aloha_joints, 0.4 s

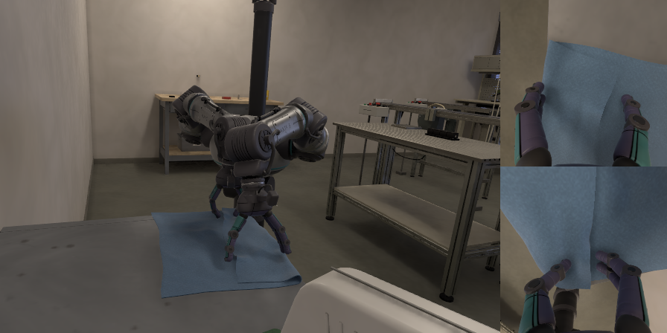R joints 118 -22 56 49 -43 -78 114, 351 101 912, 3 -2 -100, 56 -83 3, 27, tips 0 -19 96, 8 19 97, -8 19 97. L joints 115 10 27 40 -46 -70 148, 505 236 927, 23 25 -94, 71 -71 -2, 83, tips 0 49 96, 8 -48 97, -8 -48 97. Torso joints 242. Camera 988 417 1193, -89 -38 -24, -40 91 6
[2.012, 0.173, 0.463, 0.693, -0.801, -1.214, 2.583, 1.00, 0.000, 0.049, 0.096, 0.008, -0.048, 0.097, -0.008, -0.048, 0.097, 2.051, -0.390, 0.982, 0.857, -0.746, -1.369, 1.996, 0.32, 0.000, -0.019, 0.096, 0.008, 0.019, 0.097, -0.008, 0.019, 0.097, 0.242]

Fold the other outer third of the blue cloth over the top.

[2.010, 0.171, 0.464, 0.687, -0.801, -1.217, 2.581, 1.00, 0.000, 0.049, 0.096, 0.008, -0.048, 0.097, -0.008, -0.048, 0.097, 2.049, -0.416, 0.973, 0.836, -0.748, -1.380, 2.010, 0.17, 0.000, -0.014, 0.097, 0.008, 0.011, 0.097, -0.008, 0.010, 0.097, 0.242]
